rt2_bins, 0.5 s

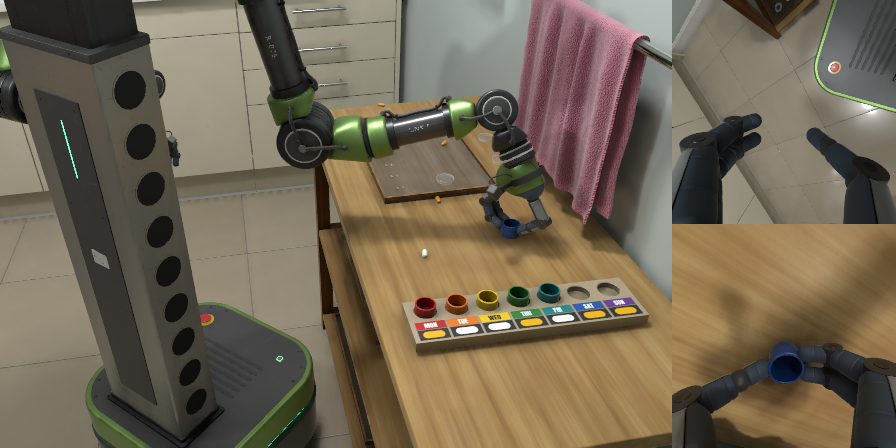R 285 -645 775, 0 3 -100, 19 98 3, 26, tips 0 -21 128, 12 21 131, -12 22 131. L 189 236 687, 34 5 -94, -93 -14 -34, 49, tips 0 34 146, 12 -33 147, -12 -33 147. Base. Camera -733 -982 1482, 67 49 -55, 58 -81 -3

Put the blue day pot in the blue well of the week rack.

0 106 96 151 128 128 122 233 128 128 128 128 128 128 128 128 128 128 128 128 128 128 128 155 128 128 128 128 128 128 128 128 128 128 128 128
